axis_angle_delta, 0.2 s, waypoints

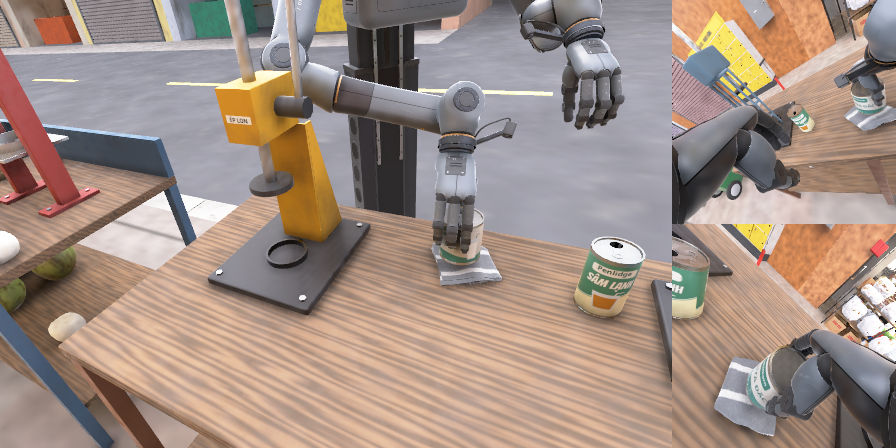R 554 -137 88, 2 0 -100, 81 -58 1, 68, tips 17 10 124, 28 99 125, 6 90 125, -16 89 121. L 510 130 233, 12 -5 -99, -93 33 -13, 40, tips 17 -18 124, 26 -75 125, 6 -75 125, -15 -75 121. Camera 1047 -492 502, -81 20 -55, 30 95 -10

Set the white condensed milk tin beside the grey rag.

right position: -0.9 -3.2 1.0; gripper: 5.2; thumb: 0.4 3.8 -0.8; index: 0.2 -1.0 0.2; middle: -0.2 -1.7 -0.2; ring: 0.0 0.0 0.0
left position: -0.1 -0.1 0.1; rotation: 0.71 -0.70 -0.09 0.1; gripper: 4.0; thumb: 0.0 0.0 0.0; index: 0.0 0.0 0.0; middle: 0.0 -0.1 0.0; ring: -0.1 -0.1 0.0
